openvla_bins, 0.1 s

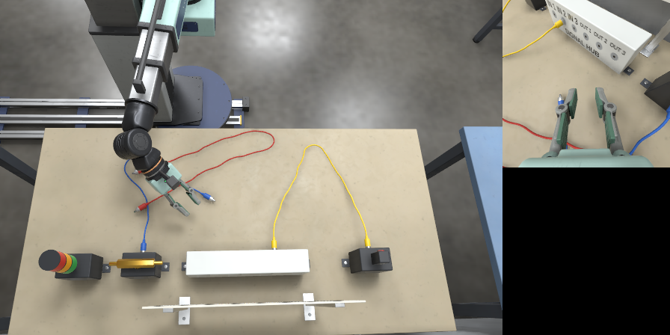R -170 103 1007, 53 70 48, -66 69 -30, 32. Camera 1073, 6 -34 -94

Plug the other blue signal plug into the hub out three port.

133 120 134 129 126 121 84
